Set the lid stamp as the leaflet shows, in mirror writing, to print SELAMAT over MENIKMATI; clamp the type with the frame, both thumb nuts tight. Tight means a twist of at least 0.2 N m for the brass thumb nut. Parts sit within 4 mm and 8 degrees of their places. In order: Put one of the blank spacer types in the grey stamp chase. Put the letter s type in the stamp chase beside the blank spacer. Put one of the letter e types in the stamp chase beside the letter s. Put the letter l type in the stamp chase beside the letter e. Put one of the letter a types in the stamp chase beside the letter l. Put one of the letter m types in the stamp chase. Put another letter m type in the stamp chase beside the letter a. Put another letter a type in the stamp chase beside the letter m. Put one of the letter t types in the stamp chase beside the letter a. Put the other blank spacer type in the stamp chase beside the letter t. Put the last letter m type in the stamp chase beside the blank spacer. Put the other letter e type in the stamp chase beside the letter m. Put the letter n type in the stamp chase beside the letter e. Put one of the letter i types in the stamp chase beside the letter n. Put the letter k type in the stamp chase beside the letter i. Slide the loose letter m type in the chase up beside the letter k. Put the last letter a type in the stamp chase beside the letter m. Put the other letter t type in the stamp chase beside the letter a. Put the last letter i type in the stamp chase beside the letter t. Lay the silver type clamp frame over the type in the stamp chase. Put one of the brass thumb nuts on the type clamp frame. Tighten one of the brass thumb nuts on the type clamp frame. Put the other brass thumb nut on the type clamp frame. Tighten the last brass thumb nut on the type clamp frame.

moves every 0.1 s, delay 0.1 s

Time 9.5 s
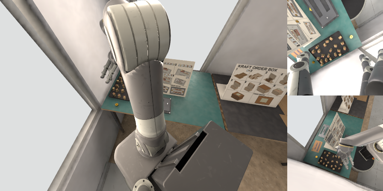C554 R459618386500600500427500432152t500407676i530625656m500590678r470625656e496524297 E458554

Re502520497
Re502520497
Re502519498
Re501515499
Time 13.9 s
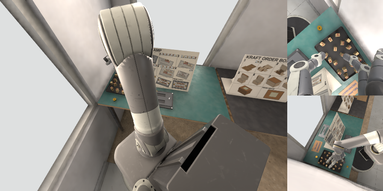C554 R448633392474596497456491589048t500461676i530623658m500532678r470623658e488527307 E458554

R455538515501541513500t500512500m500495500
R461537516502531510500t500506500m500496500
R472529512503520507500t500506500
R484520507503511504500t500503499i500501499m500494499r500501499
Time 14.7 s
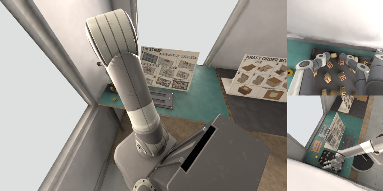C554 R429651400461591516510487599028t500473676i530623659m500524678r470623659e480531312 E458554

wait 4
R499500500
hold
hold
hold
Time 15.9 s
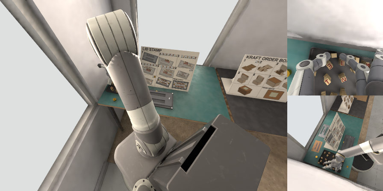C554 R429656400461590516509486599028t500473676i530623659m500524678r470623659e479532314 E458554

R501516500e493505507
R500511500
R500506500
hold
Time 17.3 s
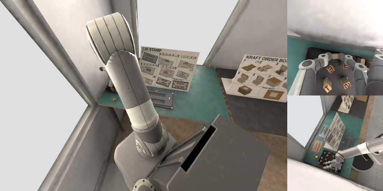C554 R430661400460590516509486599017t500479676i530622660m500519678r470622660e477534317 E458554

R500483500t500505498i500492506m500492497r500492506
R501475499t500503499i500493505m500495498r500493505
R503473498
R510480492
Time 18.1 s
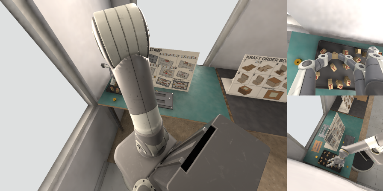C554 R443648390460590517511486598016t500479676i530607671m500518678r470607671e490525303 E458554

R555500468t500505498i500504497m500492497r500504498
R557501468499501499500t500506498i500502498m500491497r500502498
R558501469498502499500t500507497i500502499m500490496r500501499
R559500471t500508497m500488496r500497502
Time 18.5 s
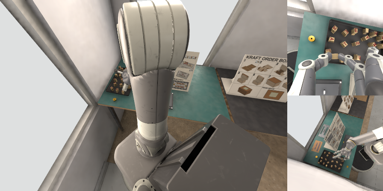C554 R468648376461590518514486598015t500479676i530605672m500518677r470609669e504521290 E458554

R560500473498501500500t500509497i500503498m500487495r500493504
R561501474t500508497r500494503
R562501475499501499500t500509497r500497502
R562501476498502499500r500496502
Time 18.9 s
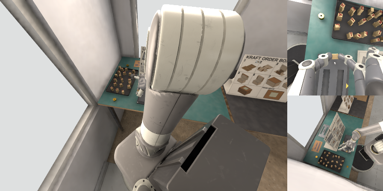C554 R495648365460590518516487598015t500480675i530605672m500518677r470603673e514521278 E458554

R563500477
R563501479498501499500r500498501
R563501480r500498501
R562501481499501498500
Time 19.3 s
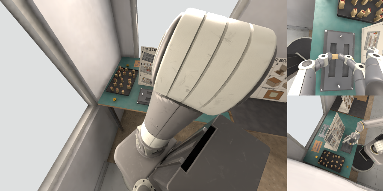C554 R526648354460590518518488598015t500480675i530605672m500518677r470600675e515521276 E458554

R560500482
R551501485498501499500
R540504489
R526511494
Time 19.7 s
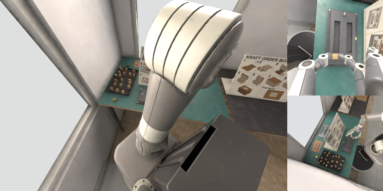C554 R544649348461590518519489598015t500480675i530605672m500518677r470599675e513522289 E458554

R515517497
R506518499t500507497m500489496r500499500e496506532
R501514500t500504498m500493498e497505521
R500507499t500503499i500504497m500495499r500500499e498503510
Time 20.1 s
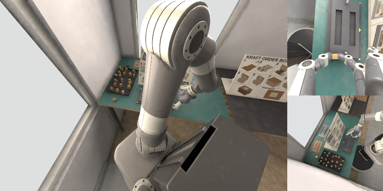C554 R548656347461591517519490598015t500479675i530605672m500518677r470597675e512524303 E458554

Ri500505496r500502499
R500500500i500506496r500503498
Rr500504498
hold
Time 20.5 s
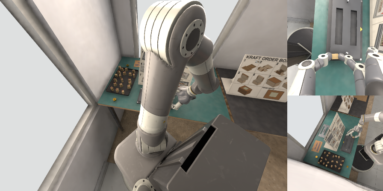C554 R548656347462591517519489598016t500479675i530608670m500518678r470600673e512524304 E458554

hold
R498502501496505500500
R496504502492508500500
R497504501494506500500t500505499i500502498m500494498
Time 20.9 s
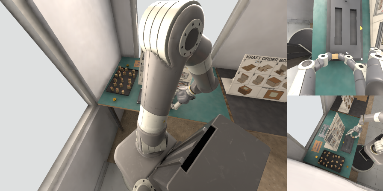C554 R547657348463592514525495597016t500479675i530610669m500518678r470601673e510525305 E458554

R499503500t500506498i500501499m500492497r500499501
Rt500504499i500500499m500494498r500497502
Ri500503498r500498501
Rr500500499
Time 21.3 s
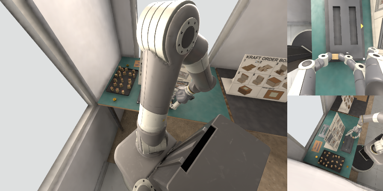C554 R547658348463592513527497596016t500479676i530606672m500518678r470600674e510525306 E458554

Rt500505498m500492497r500499500
Rt500506498i500502498m500491497r500498501
Rt500505498m500492497r500497502
Rt500503499i500501499m500496499r500499501
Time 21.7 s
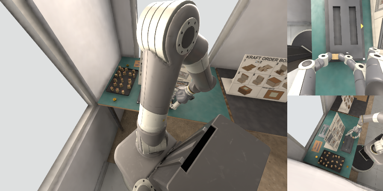C554 R547658348463592514527497596015t500479675i530606672m500518678r470598675e510525306 E458554

R500501500t500501500i500503498m500499500r500501499
Rt500499500m500501500
Rt500498500m500502500
Rt500496500m500503500
R500499500t500496500m500503500
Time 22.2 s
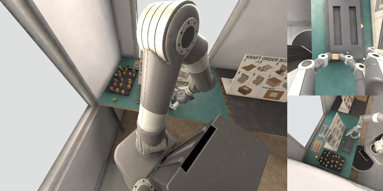C554 R547658348463592513527497596019t500478676i530605672m500520678r470599674e510525307 E458554

R500496500i500505496m500503500r500504498
R500491500t500498500i500511492r500514492
R500485500i500509493m500502500r500519489
R500480500500500499500t500499500i500516488r500518488
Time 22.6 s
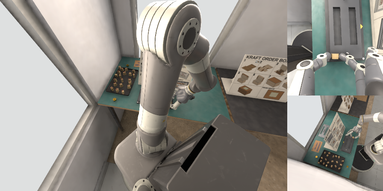C554 R547655347463592514527497596026t500474676i530608670m500523678r470607670e510523301 E458554

R499479500499499498500r500512491
R499486500498499496500i500510492r500507494
R499495501497498493500i500505496
R498499500496498490500i500505496r500503498
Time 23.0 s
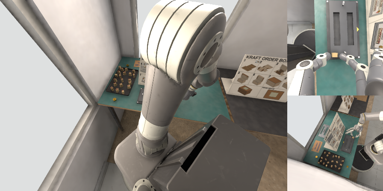C554 R547648347467594512526497596027t500474676i530619662m500524678r470622659e514521286 E458554

R497499500496497487500
R498499500496497485500i500504496
R498500501495497485500i500504497
R498501502496498487500i500504496
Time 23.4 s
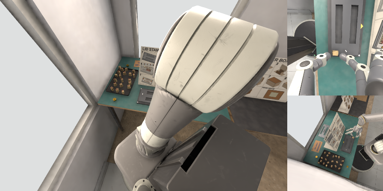C554 R546648347489599503521499598027t500474676i530622660m500524678r470625657e517521274 E458554

R499502501497498490500i500503497
R499504500498498494500
R499505500499499497500
R500504500
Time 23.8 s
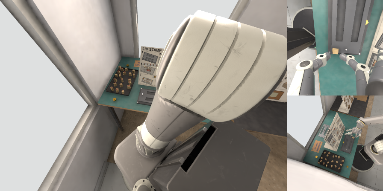C554 R546650348500600500519500598027t500474676i530625657m500524678r470625657e517521274 E458554

hold
hold
hold
hold
R499502500500508500500
